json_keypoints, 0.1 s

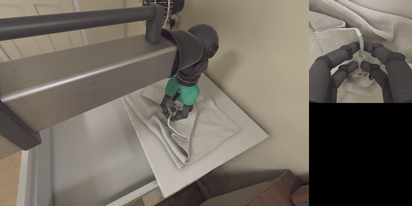R 222 -831 230, 0 0 -100, 85 53 0, 0, tips 18 -8 148, 18 9 149, -18 6 147, -18 -12 148. Camera 13 -608 602, 55 -37 -75, -43 -89 12
{"arm": {"points": [222.4, -831.9, 349.9, 213.2, -836.9, 229.9, 230.6, -826.0, 229.9], "thumb": [18.5, -7.7, 147.9], "index": [18.4, 8.7, 148.9], "middle": [-18.4, 6.2, 147.4], "ring": [-18.4, -11.6, 147.7]}}

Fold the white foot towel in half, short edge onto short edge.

{"arm": {"points": [222.5, -832.0, 366.6, 213.5, -836.9, 246.6, 230.4, -826.2, 246.5], "thumb": [18.2, 5.2, 142.3], "index": [18.4, -11.7, 139.4], "middle": [-18.4, -9.9, 139.6], "ring": [-18.4, 5.4, 140.0]}}
